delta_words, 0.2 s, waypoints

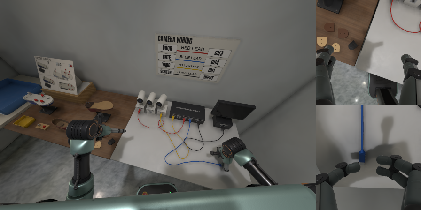R 400 733 171, 19 98 -2, 11 0 99, 27, tips 0 -23 129, 12 22 130, -12 22 130. L -270 551 277, -2 91 42, 100 0 6, 126, tips 0 75 145, 12 -74 147, -12 -74 147. Base. Camera 786, 0 76 66, 100 0 0

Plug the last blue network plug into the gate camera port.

R right 10 down 4 near 16 cw 7 open 1t500499500i500500500m500502500 L left 1 down 1 tipnear 1i500500500m500500500 B500500500
